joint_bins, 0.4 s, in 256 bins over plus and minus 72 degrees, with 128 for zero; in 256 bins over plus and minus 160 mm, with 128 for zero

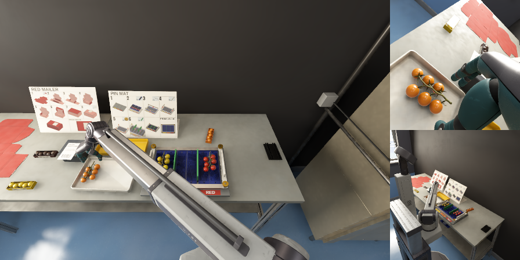R joints -52 87 297 27 -61 -48, 511 719 112, -1 -1 -100, -4 100 -1, 68, tips 15 6 122, 24 89 123, 6 89 123, -9 31 78, -18 32 70. Torso joints 701. Base. Head 1 46. Camera 34 176 832, 70 2 -72, 3 -100 0

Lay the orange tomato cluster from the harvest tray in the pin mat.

127 128 137 127 128 129 188 128 128 128 128 128 128 128 128 128 128 128 128 128 128 128 128 128 128 128 128 128
